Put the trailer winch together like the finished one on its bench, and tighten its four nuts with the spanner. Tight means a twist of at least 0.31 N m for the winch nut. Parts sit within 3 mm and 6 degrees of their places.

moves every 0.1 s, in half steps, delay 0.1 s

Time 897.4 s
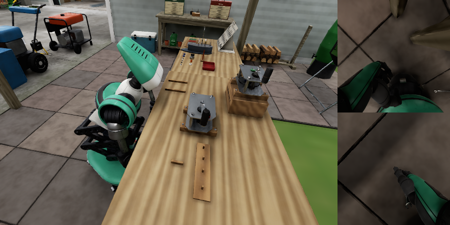C538 R493843426519566572506573432028t555604574i526641600m504653602r483645597l460623585e444718404 L469796563483546413491411454021t517478607i517428608m506456574r490460566l478461559e449671595

hold
Ri500504495
Rm501501499
hold
R500496500
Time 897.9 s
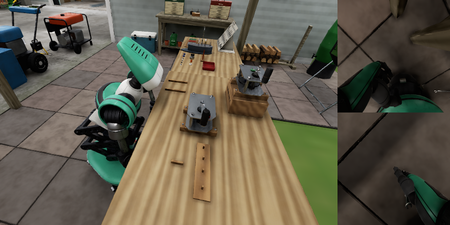C538 R493843426519566572505573432028t555604574i526640601m504653603r483645597l460623585e444718404 L469796563483546413491411454021t517478607i517428608m506456574r490460566l478461559e449671595

R500492502m501501498
R501494506m500502497
R501496508
R502498509m499501498
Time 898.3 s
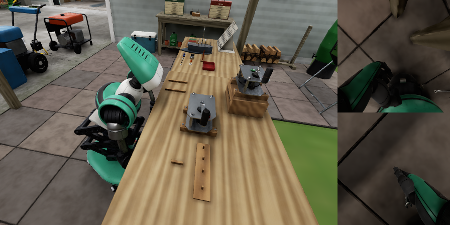C538 R493842427519566573506573432027t555604574i526640601m505652604r483645597l460623585e443718404 L469796563483546413491411454021t517478607i517428608m506456574r490460566l478461559e449671595

hold
hold
hold
hold
hold
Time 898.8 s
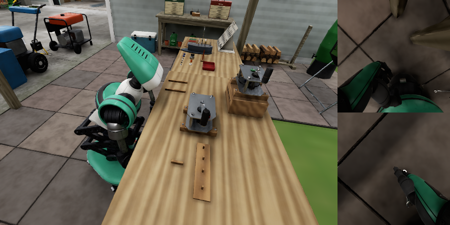C538 R493842428519566573506573432026t555604574i526640601m504651606r483645597l460623585e443718404 L469796563483546413491411454021t517478607i517428608m506456574r490460566l478461559e449671595

R500502498
hold
R500502500
hold
R500502500
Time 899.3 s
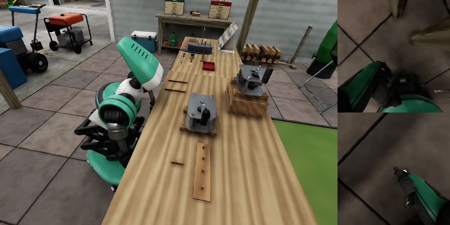C538 R493842428519566573506573432026t555604574i526641601m504651606r483645597l460623585e443718404 L469796563483546413491411454021t517478607i517428608m506456574r490460566l478461559e449671595

hold
hold
R500500502
R500502502
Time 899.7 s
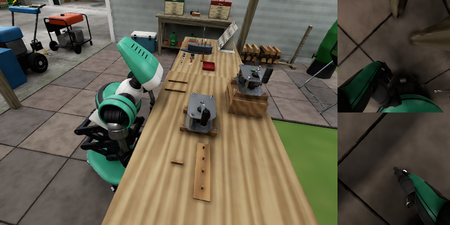C538 R493843428519566573506573432027t555604574i526641601m504651606r483645597l460623585e444718405 L469796563483546413491411454021t517478607i517428608m506456574r490460566l478461559e449671595

R500502500m500503495
R500502500m500504495
Rm500504494
R500502502m500504494
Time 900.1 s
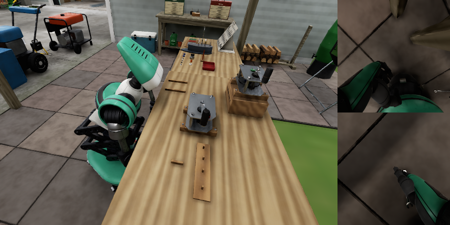C538 R493843428519566573506573432027t555604574i526641601m504652604r483645597l460623585e445718406 L469796563483546413491411454021t517478607i517428608m506456574r490460566l478461559e449671595

Rm500503494
Rm500503494
R498500500m500503494
R498502500m500503493
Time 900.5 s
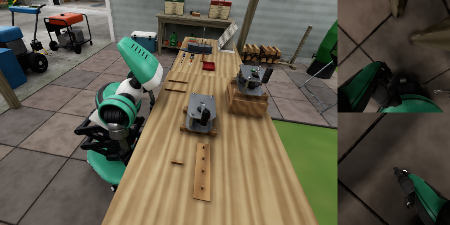C538 R493844428519566573506573432028t555604574i526641601m504653602r483645597l460623585e446718406 L469796563483546413491411454021t517478607i517428608m506456574r490460566l478461559e449671595

R500502500m500504493
Rm500504491
R500500500m500499498
Rm500499501
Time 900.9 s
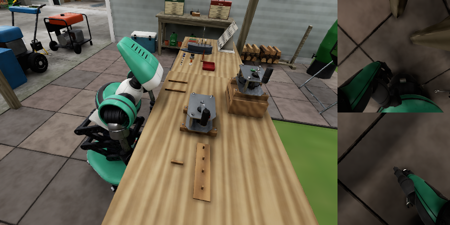C538 R493844428519566573506573432030t555604574i526641601m504657596r483645597l460623585e447718407 L469796563483546413491411454021t517478607i517428608m506456574r490460566l478461559e449671595

R500502500m500498506
Rm500498506
hold
R500500500
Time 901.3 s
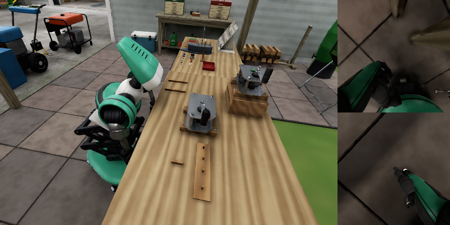C538 R493845428519566573506573432030t555604574i526641600m504657598r483645597l460623585e447718408 L469796563483546413491411454021t517478607i517428608m506456574r490460566l478461559e449671595

Rm500496505
R500500500500500500500m500496505
R500498502m500496505
hold
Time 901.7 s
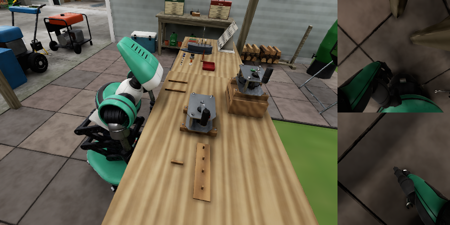C538 R493845427519567572505572431028t555604574i526641600m504654601r483645597l460623585e448718408 L469796563483546413491411454021t517478607i517428608m506456574r490460566l478461559e449671595

hold
hold
hold
hold
R500500502m499499500
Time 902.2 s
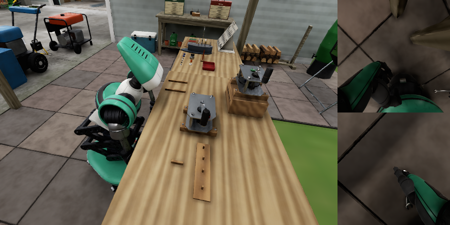C538 R493845428519567572506573432028t555604574i526641600m505652604r483645597l460623585e448718408 L469796563483546413491411454021t517478607i517428608m506456574r490460566l478461559e449671595

hold
R500500502502500500500m499500499
R500502500m499499500
Rm499500500
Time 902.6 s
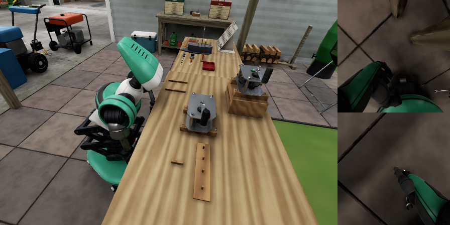C538 R493845428519566572506573432027t555604574i526641600m505652603r483645597l460623585e449718409 L469796563483546413491411454021t517478607i517428608m506456574r490460566l478461559e449671595

hold
R498500502m500502499
Rm500502499
R498500502502500500500
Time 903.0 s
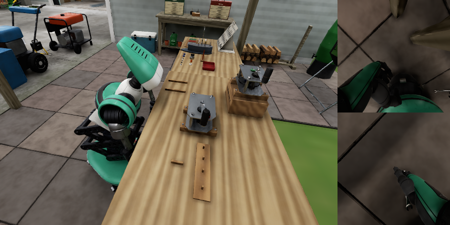C538 R494845427519568571505571430027t555604574i526641600m503650605r483645597l460623585e452717412 L469796563483546413491411454021t517478607i517428608m506456574r490460566l478461559e449671595

Rm501503497
R495498503509498498500m502504496
Rm503505495
Rm504506494
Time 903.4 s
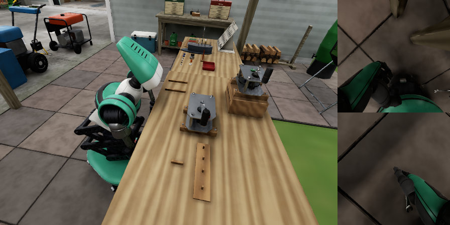C538 R494846427519571568505569428025t555604574i526641600m501647608r483645597l460623585e454717414 L469796563483546413491411455021t517478607i517428608m506456574r490460566l478461559e449671595

Rm505507492
R491492506517498497500m506509491
Rm506510490
R489490506m507510489
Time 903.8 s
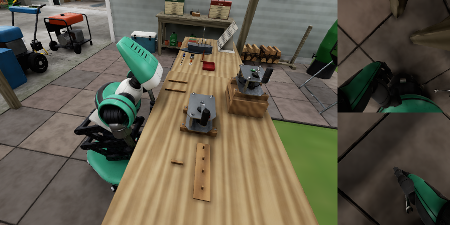C538 R495846427519572567504568427025t555604574i526641600m500647609r483645597l460623585e455716415 L469796563483546413491411455021t517478607i517428608m506456574r490460566l478461559e449671595

R489488506m508512486
Rm508511486
R490486500m508511486
R494486499m507511485
